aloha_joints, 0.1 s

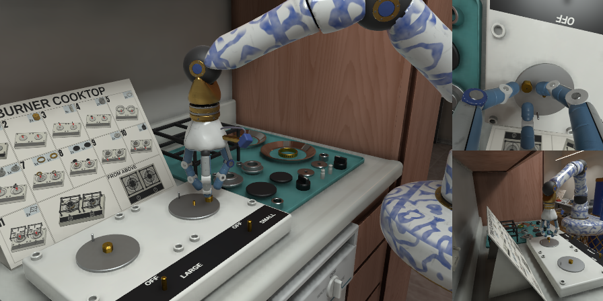R joints -50 43 -22 76 16 64 -44, 501 334 87, 0 0 -100, 32 95 0, 27, tips 0 -22 147, 18 11 147, -19 11 146. Torso joints 583. Base. Camera -48 903 472, 61 -70 -36, -76 -65 -2
[-0.876, 0.754, -0.376, 1.329, 0.285, 1.116, -0.774, 0.19, 0.000, -0.022, 0.147, 0.018, 0.011, 0.147, -0.019, 0.011, 0.146, 0.583, 0.000, 0.000, 0.000]

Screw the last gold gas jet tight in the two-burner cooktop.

[-0.876, 0.758, -0.374, 1.340, 0.288, 1.102, -0.774, 0.19, 0.000, -0.021, 0.146, 0.018, 0.010, 0.147, -0.019, 0.011, 0.146, 0.583, 0.000, 0.000, 0.000]
